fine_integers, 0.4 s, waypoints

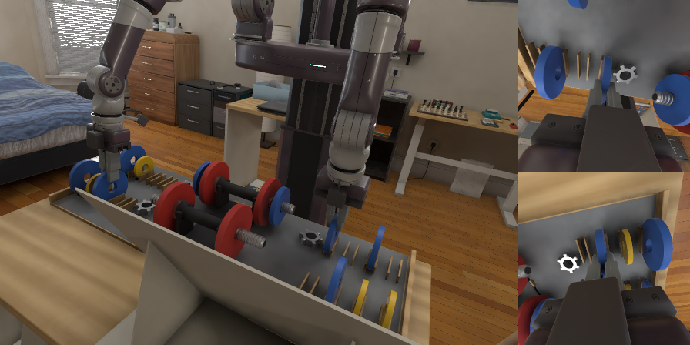R 532 -294 92, 9 0 -100, 0 -100 0, 12. L 393 241 91, -21 0 -98, 0 -100 0, 12. Base. Camera 979 330 455, -81 -39 -43, -47 88 9
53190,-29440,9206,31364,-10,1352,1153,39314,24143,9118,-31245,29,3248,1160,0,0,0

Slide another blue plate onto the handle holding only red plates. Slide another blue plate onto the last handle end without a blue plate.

53258,-29418,11110,31374,-7,1345,0,39433,24108,11461,-31253,34,3265,36,14,-17,-2
